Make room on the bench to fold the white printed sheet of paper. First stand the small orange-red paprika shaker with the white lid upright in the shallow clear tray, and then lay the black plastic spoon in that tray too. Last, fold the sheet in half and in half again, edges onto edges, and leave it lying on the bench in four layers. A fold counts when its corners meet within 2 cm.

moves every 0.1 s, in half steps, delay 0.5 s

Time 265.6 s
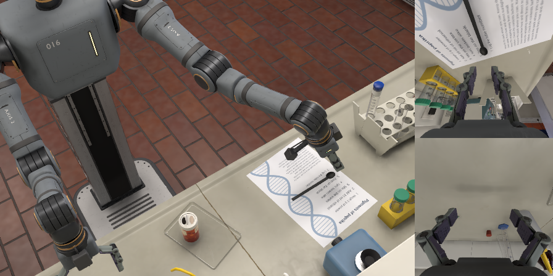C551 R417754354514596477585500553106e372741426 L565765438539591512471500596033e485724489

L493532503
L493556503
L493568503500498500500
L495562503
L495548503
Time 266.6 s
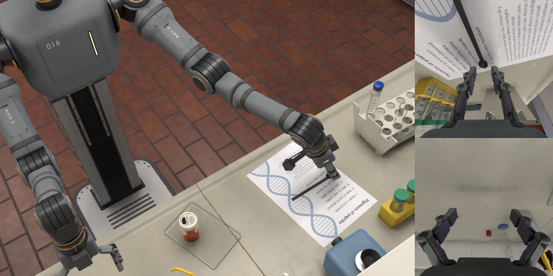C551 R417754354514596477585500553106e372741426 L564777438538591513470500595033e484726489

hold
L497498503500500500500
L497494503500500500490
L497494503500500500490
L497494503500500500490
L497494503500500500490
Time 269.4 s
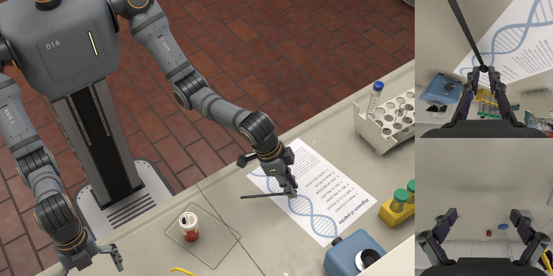C551 R417754354514596477585500553106e372741426 L531769418537591481524510596019e467746492

L410520447489544502500
L438534466494530501500
L465544482496516501500
L485542495
L494534501
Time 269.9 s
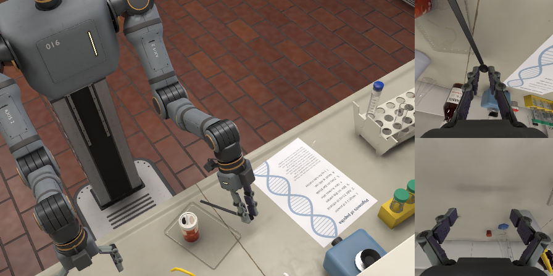C551 R417754353514596477585500553106e372741426 L502767400521589459566518573019e452749487

L500520502
L500512502
hold
hold
hold
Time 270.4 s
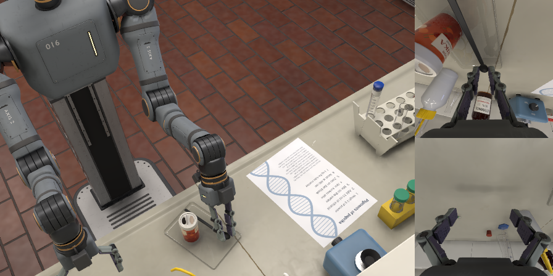C551 R417754353514596477585500553106e372741426 L490774392511587451580521556019e445751487

hold
hold
hold
L502498502
hold
hold
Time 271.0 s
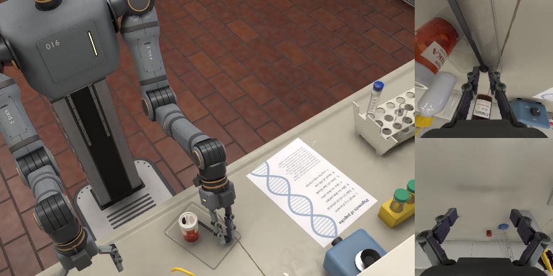C551 R417754353514596477585500553106e372741426 L490777392511587451580522556019e445752488

hold
L500496502500502500510
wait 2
L499498504
hold
L499492504
L500484502
L503468503500496500500
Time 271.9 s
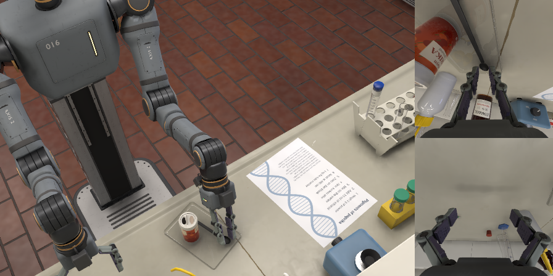C551 R417754353514596477585500553106e372741426 L490777392510587451580522556027e445751488

L506454508500492502540
L519450517503482505540
L531456525506472510540
L549470538510458512540
L561482547511448517540
L570492555512440519500
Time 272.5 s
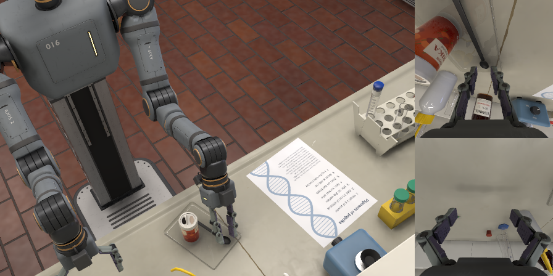C551 R417754353514596477585500553106e372741426 L490775392511587451580522556029e446751487

L575496560514434522500
L578498563514430522500
L580498563516428522500
L580498563516428522500
L579498561516430522500
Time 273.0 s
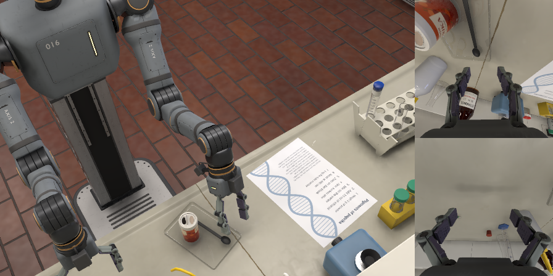C551 R417754353514596477585500553106e372741426 L497767397515589458564524573066e451749486

L577498560514432522500
L575496560514434522500
L573496559514434522500
L571496559514434520500
L567498556512438519500
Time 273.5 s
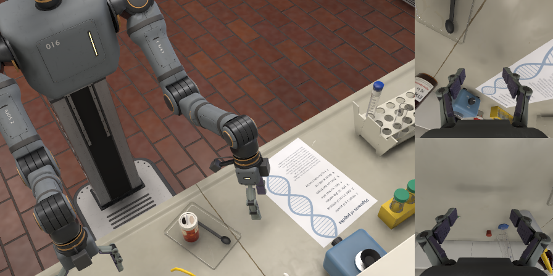C551 R417754354514596477585500553106e372741426 L514767410517596476517522596080e464744487

L560496551511444517500
L545496539508456512500
L527496527506470508500
L513496515
L505496507502494500500
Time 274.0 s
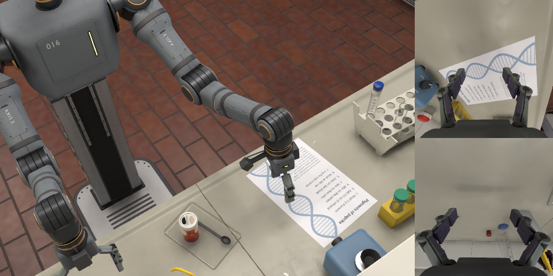C551 R417754354514596477585500553106e372741426 L530767422508599493466510594080e477734488

hold
hold
hold
hold
hold
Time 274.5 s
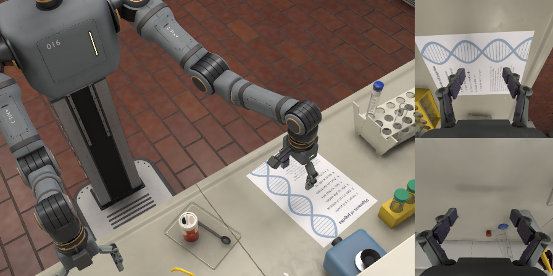C551 R417754354514596477585500553106e372741426 L539767429500600500439500579080e484725488

L495498503
hold
hold
L496498501
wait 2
L498510502
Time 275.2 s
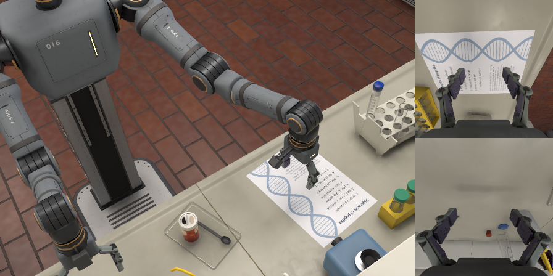C551 R417754354514596477585500553106e372741426 L540767429500600500439500579080e484725488

L497526503
L497548503
L498562502
L498562502
L496554501
L495536503
L495524503
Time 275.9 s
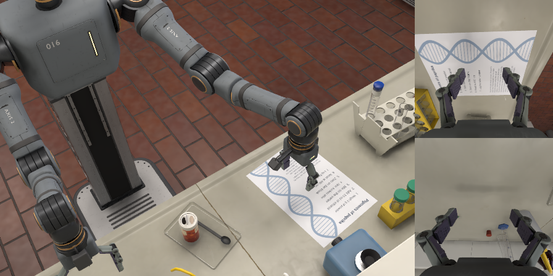C551 R417754354514596477585500553106e372741426 L540771429500600500439500579080e484726488

L491510502
L485502503
L475502503
L467502503
L460502503
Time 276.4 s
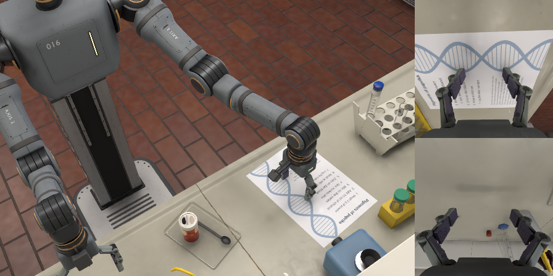C551 R417754354514596477585500553106e372741426 L539782429500600501439500579080e483727488

L460502503
L466502505
L474500504
L483494502
L491482502
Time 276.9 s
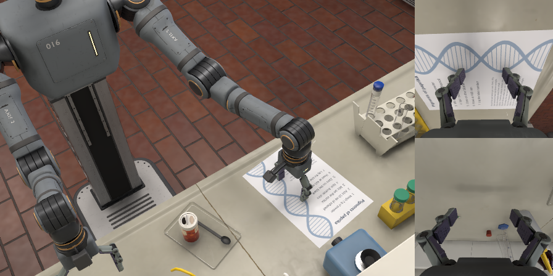C551 R417754354514596477585500553106e372741426 L536782429501600500439500579080e481731489

L504466501
L514452501
L528450502
L538454503
L540464503
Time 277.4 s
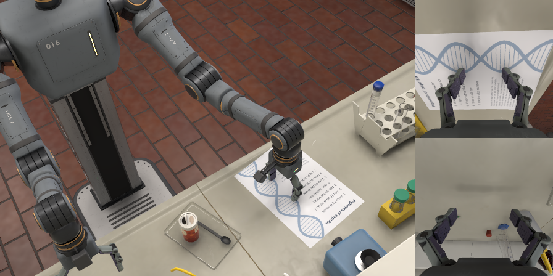C551 R417754354514596477585500553106e372741426 L530782429501600500439500579080e478736491

L533472501
L518482500
L508488500
L502494502
hold
